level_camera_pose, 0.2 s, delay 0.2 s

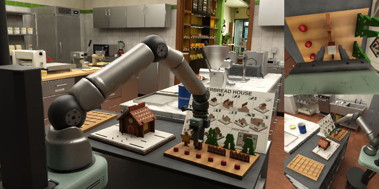R 266 472 1209, 0 100 0, 61 0 79, 46. Base. Camera 525, 0 20 98, 100 -1 0
R567618552500600500561500579046 B500500500

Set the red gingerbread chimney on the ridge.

R567617552500600500561500579020
